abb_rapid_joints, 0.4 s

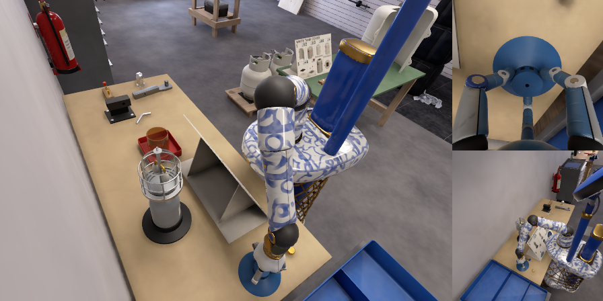R joints -35 58 27 101 -45 33 0, 324 384 36, 0 0 -100, 0 100 0, 49, tips 0 -33 146, 27 16 146, -29 17 146. Torso joints 593. Base. Camera 616 558 839, -35 -61 -71, -91 40 10
MoveAbsJ [-34.7,57.9,27.2,100.6,-45.2,32.9,-0.1], vmax, fine, tool0;
g_MoveTo 49.2;
Set_thumb [0.0,-32.7,146.4];
Set_index [27.1,15.9,146.2];
Set_middle [-29.0,17.1,146.4];
Set_torso [593.0];
Set_base [0.0,0.0,0.0];

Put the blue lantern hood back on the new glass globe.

MoveAbsJ [-34.3,57.3,27.5,100.9,-45.0,33.2,-0.4], vmax, fine, tool0;
g_MoveTo 33.5;
Set_thumb [0.0,-14.5,139.6];
Set_index [6.5,3.1,136.3];
Set_middle [-6.8,4.2,136.4];
Set_base [0.2,0.3,0.0];
